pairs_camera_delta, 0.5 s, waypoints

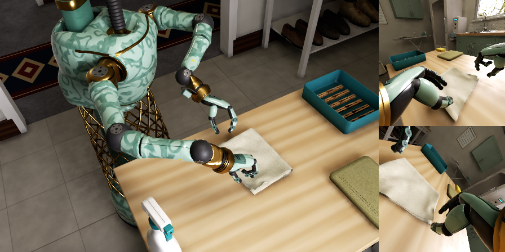R 155 141 922, 23 70 68, 94 -35 5, 14, tips 13 20 104, 13 59 105, 5 36 62. L 104 11 1020, 13 99 11, -99 13 3, 26, tips 13 -20 105, 20 -59 105, 5 -59 106. Camera 1626, -6 -68 -73

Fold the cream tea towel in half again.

R: position x=+1 y=-1 z=+0 rotation rx=-0.1 ry=+0.0 rz=+0.0 grip=+1 thumb thumb_x=+0 thumb_y=+0 thumb_z=+0 index index_x=+0 index_y=+0 index_z=+0 middle middle_x=+0 middle_y=+0 middle_z=+0 | L: position x=+4 y=-23 z=+25 rotation rx=+2.9 ry=+20.8 rz=+24.7 grip=+2 thumb thumb_x=+0 thumb_y=+1 thumb_z=+0 index index_x=+0 index_y=-2 index_z=+0 middle middle_x=+0 middle_y=+0 middle_z=+0
